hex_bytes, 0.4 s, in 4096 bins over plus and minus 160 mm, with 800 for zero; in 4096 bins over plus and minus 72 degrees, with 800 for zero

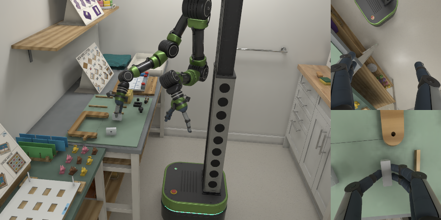R -267 895 1661, -20 98 5, 10 -3 99, 13, tips 0 -14 144, 12 16 146, -12 16 146. L 88 782 1364, 1 100 6, 73 4 -69, 126, tips 0 75 145, 12 -74 147, -12 -74 147. Base. Camera 949, 1 46 89, 100 -3 0

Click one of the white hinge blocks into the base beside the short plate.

9949DB6438028007F1FF4800800800800800800800800800800800800800800800000800800800800800800800800800800800800
